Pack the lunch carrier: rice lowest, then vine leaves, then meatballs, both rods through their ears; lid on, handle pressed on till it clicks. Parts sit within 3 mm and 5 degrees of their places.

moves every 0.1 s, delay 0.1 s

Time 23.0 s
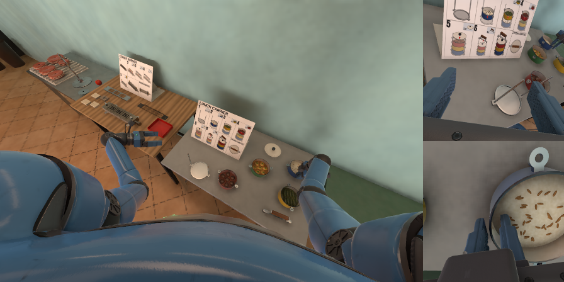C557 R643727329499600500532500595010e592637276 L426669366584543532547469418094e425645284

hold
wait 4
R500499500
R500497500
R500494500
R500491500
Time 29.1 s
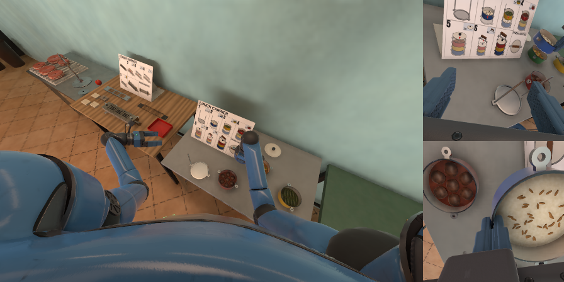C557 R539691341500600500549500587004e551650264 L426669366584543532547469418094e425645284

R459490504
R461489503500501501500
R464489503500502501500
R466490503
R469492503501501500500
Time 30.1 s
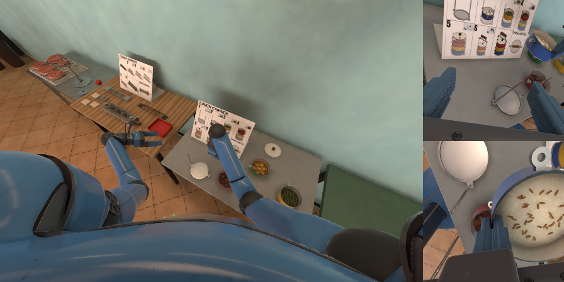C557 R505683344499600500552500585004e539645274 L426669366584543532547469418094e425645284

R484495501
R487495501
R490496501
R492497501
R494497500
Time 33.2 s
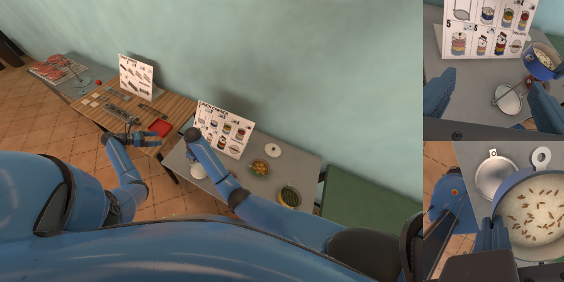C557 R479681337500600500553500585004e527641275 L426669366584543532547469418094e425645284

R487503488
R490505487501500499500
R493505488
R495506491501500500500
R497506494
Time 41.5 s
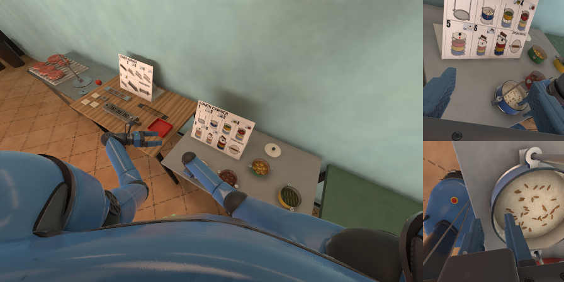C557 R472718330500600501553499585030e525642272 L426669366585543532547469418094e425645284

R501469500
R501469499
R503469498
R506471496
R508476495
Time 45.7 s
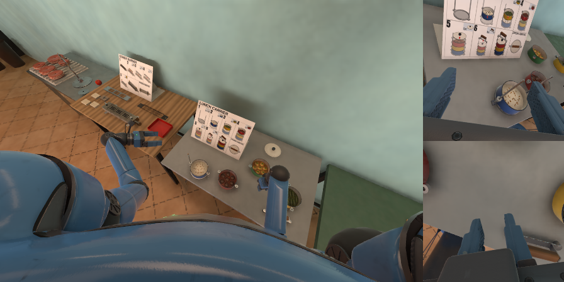C557 R574704303499600500600501507030e551653227 L426669366584543532547469418094e425645284

R541505496500511499500
R537505496500510499500
R533507497500509499500
R529509497500507499500
R523511498500505499500
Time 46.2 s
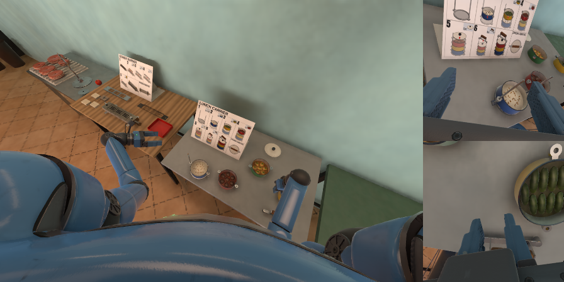C557 R595707300499600501599501487030e551653233 L426669366584543532547469418094e425645284

R518511498500503500500
R513510499
R508509499500501499500
R504507500
R502505500
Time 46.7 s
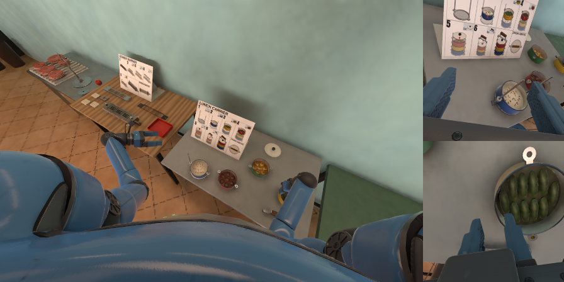C557 R604713299500600501598501481030e554653237 L425669366584543532547469418094e425645284

R502502500
hold
hold
hold
R499501500
R499503500
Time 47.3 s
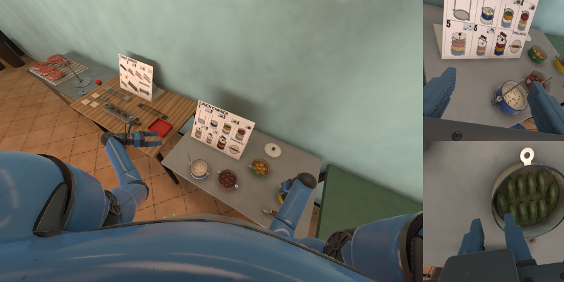C557 R605714299500600501598500481030e554653237 L426669366584543532547469418094e425645284

R500506500
R500509500
R501511500
R501513500
R500514500
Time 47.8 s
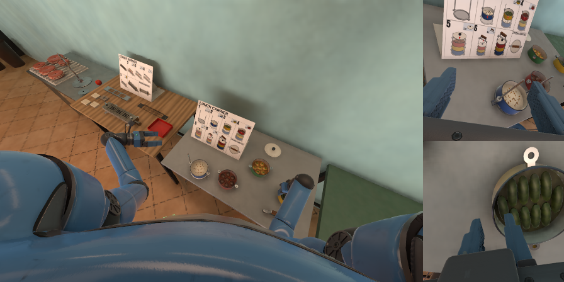C557 R605720299500600501598500481030e554653238 L426669366584543532547469418094e425645284

R500514500
R500512500
R500510500
R500507500
R500504500
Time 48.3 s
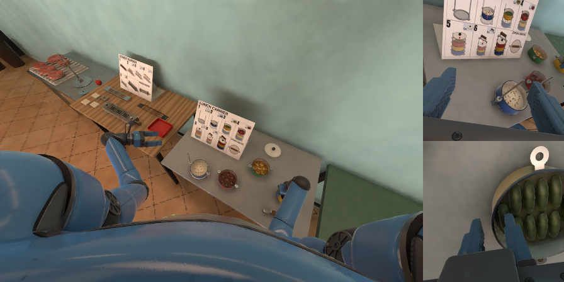C557 R605726299500600501598500481030e555653238 L426669366584543532547469418094e425645284

hold
hold
hold
R500499500500500500470
hold
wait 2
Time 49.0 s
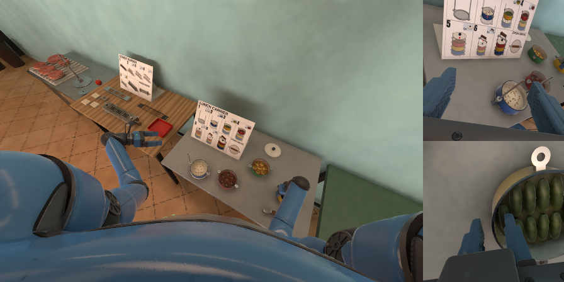C557 R605726299500600501598500481018e555653238 L426669366584543532547469418094e425645284

hold
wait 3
R500499500
R500497500
R500494500
R501490500
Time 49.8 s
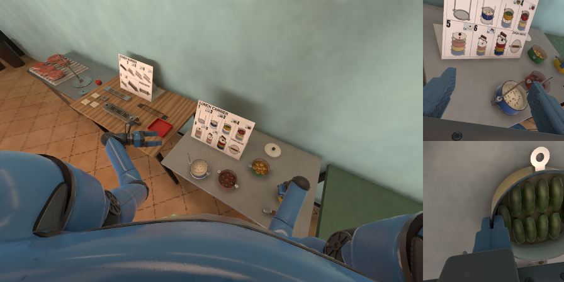C557 R605726299500600501598501481004e555653238 L425669366584543532547469418094e425645284

R500486499
R500482500
R500480500
R500478500
R500475500
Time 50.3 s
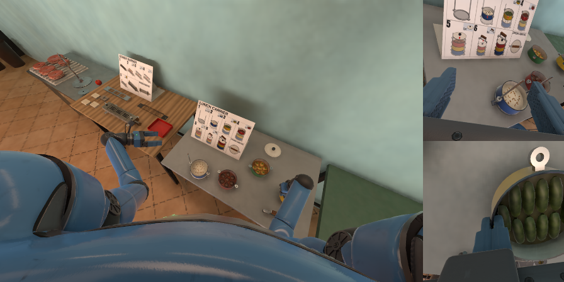C557 R605718299500600501598501481004e554653238 L426669366584543532547469418094e425645284

R499472501
R493472503499497500500
R485474507499494500500
R475481512500491499500
R467488516500489499500
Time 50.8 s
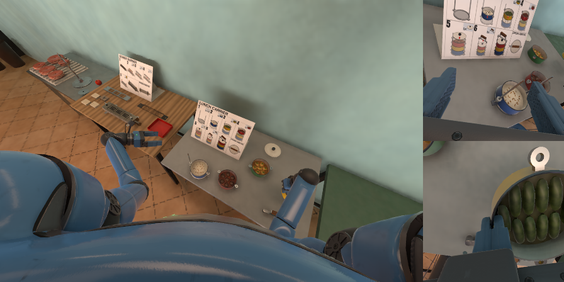C557 R600703302500600500599500487004e554653237 L425669366584543532547469418094e425645284

R462491518500487500500
R460492520500485501500
R458492521501485500500
R457492521501485500500
R456492521500485500500
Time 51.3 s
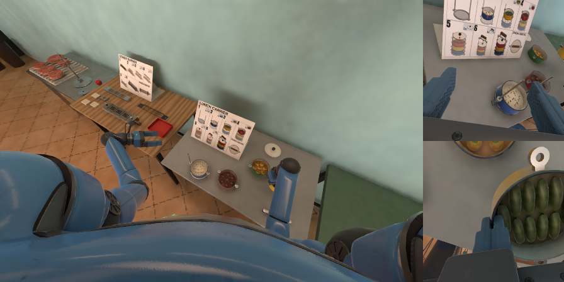C557 R581699311500600500599500511004e554653237 L426669366584543532547469418094e425645284

R456492522500484500500
R456491522500484500500
R456491522501485500500
R456492521501485500500
R456492521500484500500
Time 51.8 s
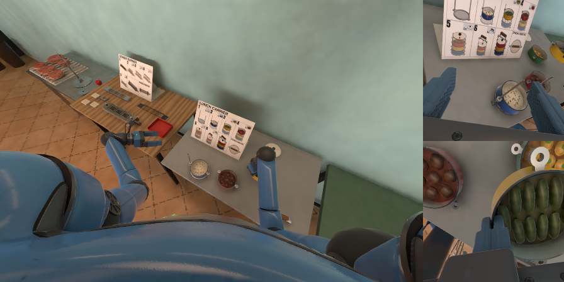C557 R557695323500600500592500539004e555653245 L426669366584543532547469418094e425645284

R456491521500484500500
R456491522500485500500
R456492522501485500500
R456491522501484501500
R455490520501485500500
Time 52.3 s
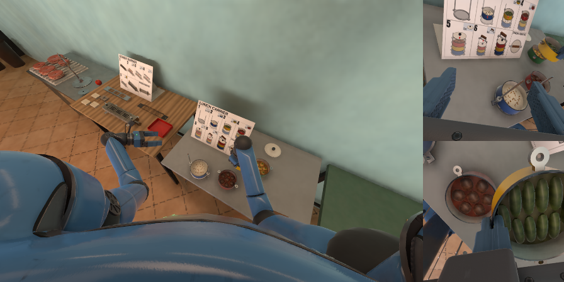C557 R530691336500600500574500567004e548650262 L426669366584543532547469418094e425645284

R454490518501487500500
R453489511501490500500
R453487505501493500500
R454486502501495500500
R455486501501495500500
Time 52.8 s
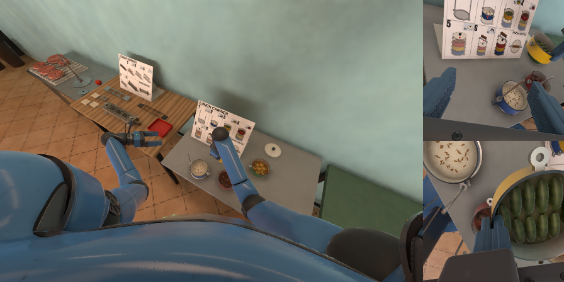C557 R505685343500600500560500580004e537645273 L426669366584543532547469418094e425645284

R458487499501496500500
R461488498501496500500
R466491492501497500500
R470495486
R476498482501499500500
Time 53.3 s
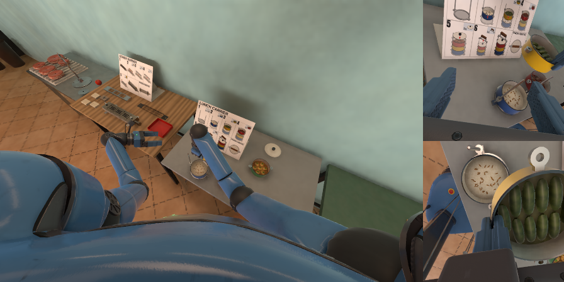C557 R485680341500600500554500584004e529641277 L426669366584543532547469418094e425645284

R480499481
R484502482
R486505485
R490508490
R494510494
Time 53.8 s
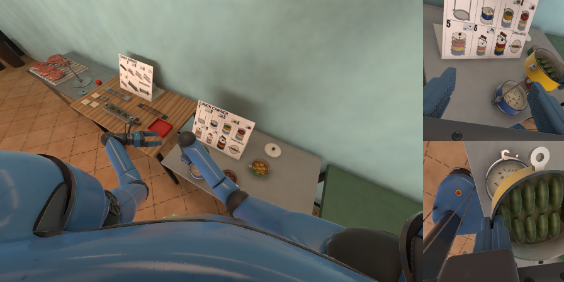C557 R474682332500600501553499585004e525641273 L426669366584543532547469418094e425645284

R497509497
R499507499
R501505499
R501503499
hold
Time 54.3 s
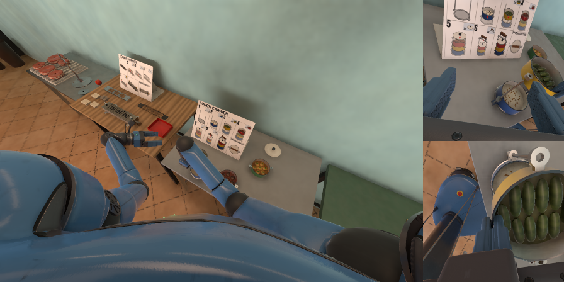C557 R472687330500600501553500585004e525642272 L426669366584543532547469418094e425645284

hold
hold
R500499500
R500500500
R500501499
R500502499
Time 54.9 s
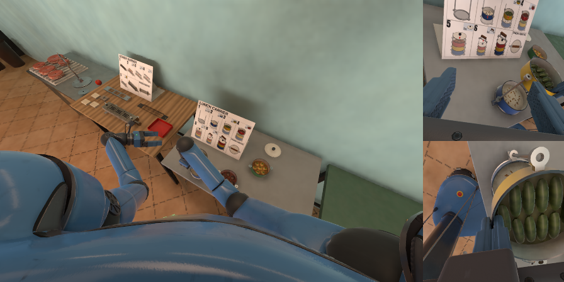C557 R472688330500600501553500585004e525642271 L426669366584543532547469418094e425645284

R501503499
R501503500
R501503500
R500502500
R500502500
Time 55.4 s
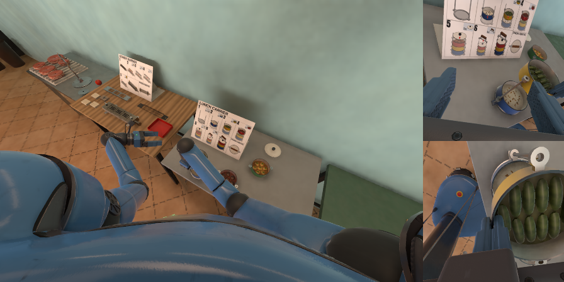C557 R472690330500600501553500585004e525642271 L426669366584543532547469418094e425645284

R499502500
R500501500
R500500500
hold
hold
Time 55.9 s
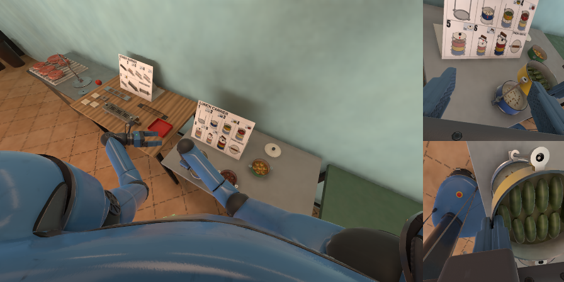C557 R472691330500600501553500585004e525642271 L426669366584543532547469418094e425645284

hold
R500499499
R500500499
R500503500
R501505500
R501506500
R500508500
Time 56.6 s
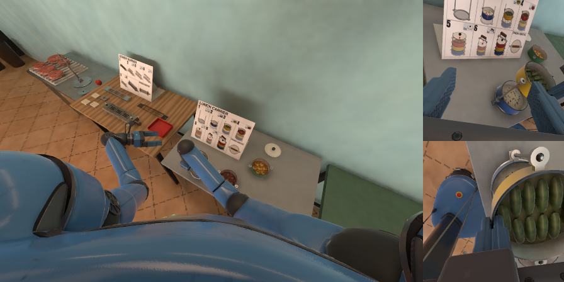C557 R472693330500600501553500585004e526642271 L426669366584543532547469418094e425645284

R500510500
R500511499
R501511499
R501512500
R500512500
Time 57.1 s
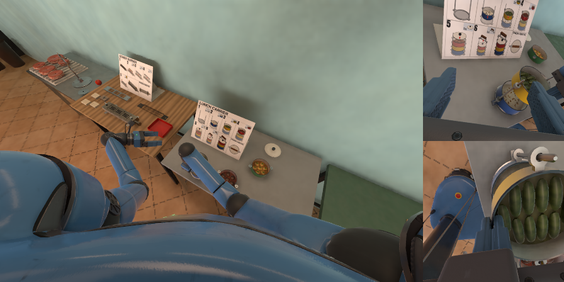C557 R472701330500600501553500585004e526643271 L426669366584543532547469418094e425645284

R500512500
R500511500
R500511500
R500511500
R500511499
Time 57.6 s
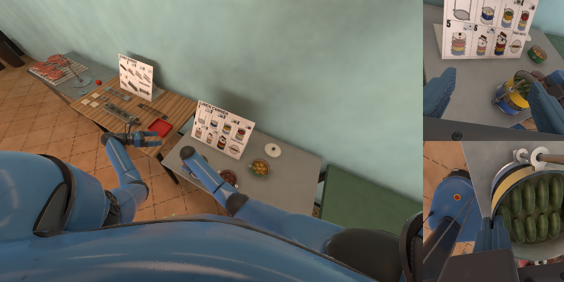C557 R472708330500600501553500585004e526642271 L426669366584543532547469418094e425645284

R500510499
R500508500
R500506500
R500505500
R500503500
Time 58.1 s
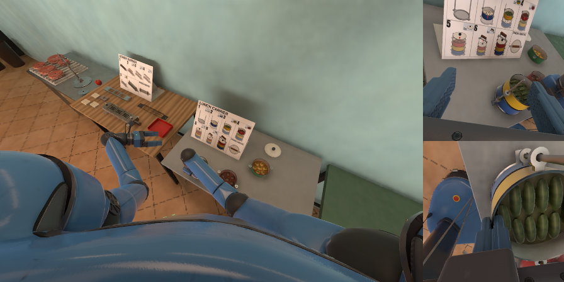C557 R472713330500600501553500585004e525642271 L426669366584543532547469418094e425645284

R500501500
hold
hold
R500499500
R501500500
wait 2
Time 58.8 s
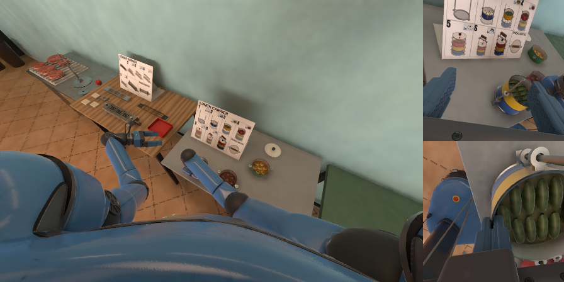C557 R472714330500600501553500585004e525642272 L426669366584543532547469418094e425645284

hold
R500500500500500500523
hold
hold
hold
hold
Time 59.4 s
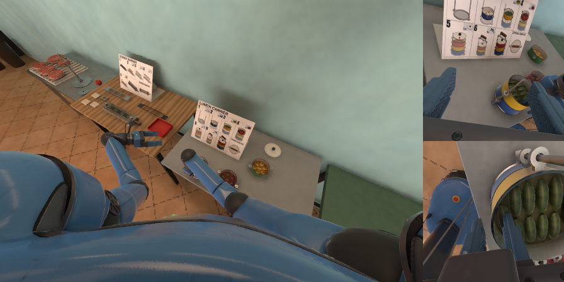C557 R472714331500600501553500585027e525642272 L426669366584543532547469418094e425645284

hold
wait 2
R500496499
R500492499
R500485499
R501479499
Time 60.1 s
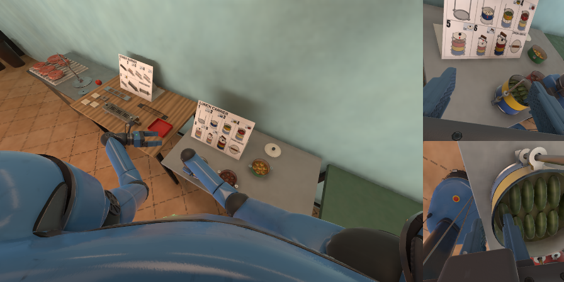C557 R472712330500600501553500585027e525642271 L426669366584543532547469418094e425645284

R501475499
R503474499499500500500
R507477497
R510481494
R509487494
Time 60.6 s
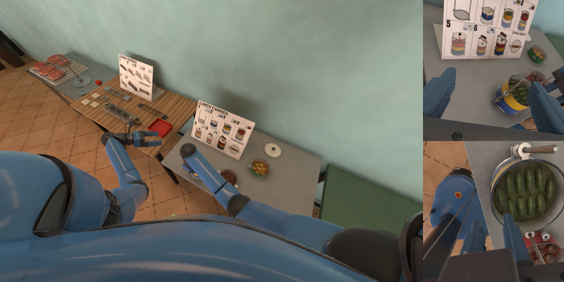C557 R475698329499600500553500585027e528644269 L426669366585543532547469418094e425645284

R506492496
hold
hold
R500500500
hold
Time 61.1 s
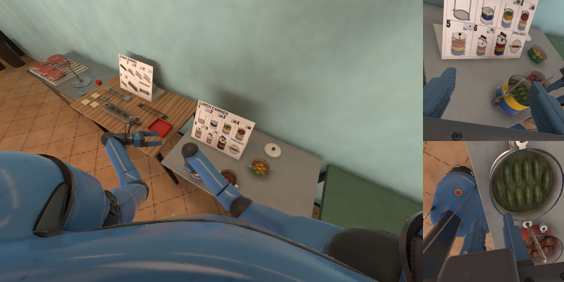C557 R476696328499600500553500585027e529645268 L426669366584543532547469418094e425645284

hold
R502500498
R504500497
R507501496500501500500
R510501494
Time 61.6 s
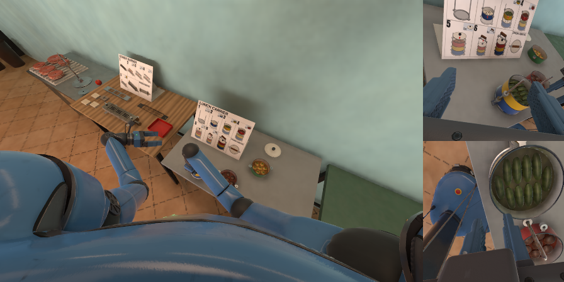C557 R477696327500600500553500584027e530645267 L426669366584543532547469418094e425645284

R513501491500501500500
R517502489500502500500
R521502487500502500500
R524502485500502500500
R526503484500503500500
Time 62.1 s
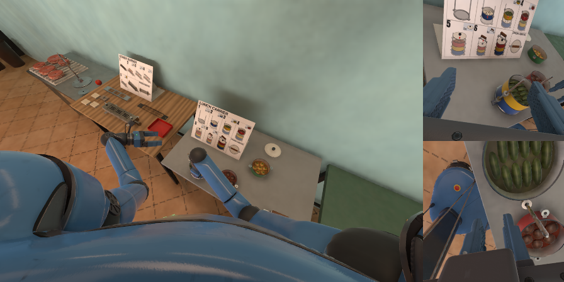C557 R488697320499600500557500583027e538650259 L426669366585543532547469418094e425645284

R527505485500503500500
R527507487500503500500
R528510490500503499500
R528513494500504499500
R528515496500504500500
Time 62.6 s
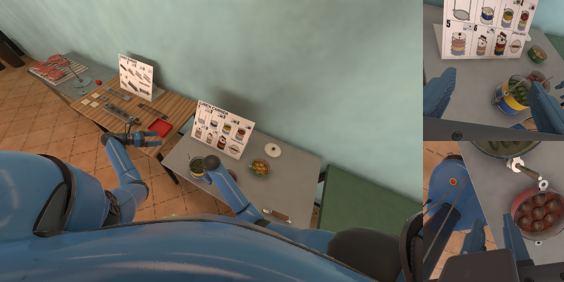C557 R502701314500600500561500579027e547652250 L426669366585543532547469418094e425645284

R526516498500504500500
R524516499500503500500
R519516499500502500500
R514516498500502499500
R509514499
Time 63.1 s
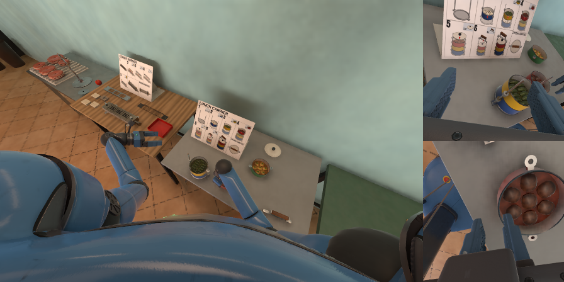C557 R514710313499600500566501575027e552653243 L425669366584543532547469418094e425645284

R506511500
R503508500
R501505500
hold
hold
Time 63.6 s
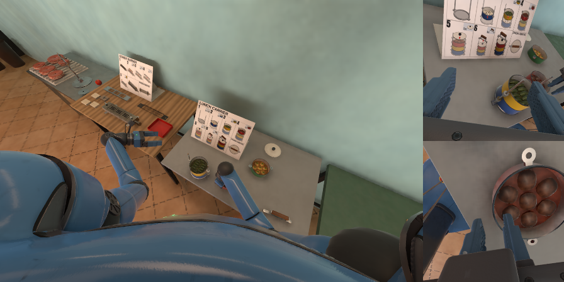C557 R516715313500600500566500575027e553653242 L426669366584543532547469418094e425645284

hold
R500501500
R500503500
R500506500
R500508500
R500510500
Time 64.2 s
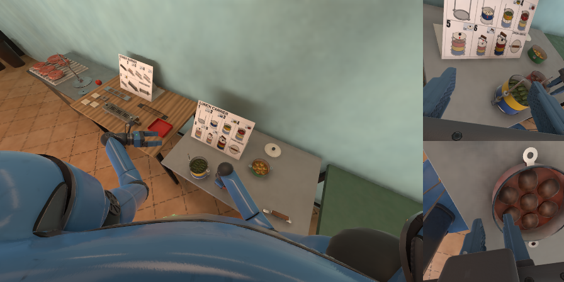C557 R516717313500600500566500575027e553653242 L426669366584543532547469418094e425645284

R500512499
R500513500
R500513500
R500511500
R500509500
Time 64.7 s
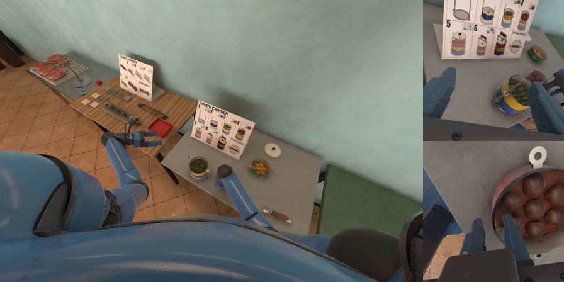C557 R516724313500600500566500575027e553653243 L426669366584543532547469418094e425645284

R500506500
R500503500
hold
R500500500
R500500500
hold
R500500500500500500473
hold
